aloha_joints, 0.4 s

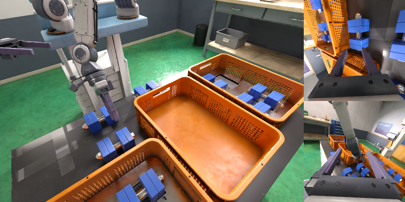R joints 72 40 132 56 90 -4, 529 -294 356, 62 78 -7, 78 -60 18, 80. L joints -46 62 86 96 -26 34, 770 -175 137, 62 -2 -78, -78 -2 -62, 46. Torso joints 730. Camera 1148 -256 551, -60 41 -69, 58 81 -3
[-0.809, 1.075, 1.501, 1.677, -0.456, 0.588, 0.58, 1.252, 0.706, 2.301, 0.984, 1.574, -0.068, 1.00, 0.730]

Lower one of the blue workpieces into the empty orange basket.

[-0.852, 1.222, 1.257, 1.813, -0.540, 0.438, 0.58, 1.252, 0.707, 2.300, 0.984, 1.575, -0.067, 1.00, 0.730]
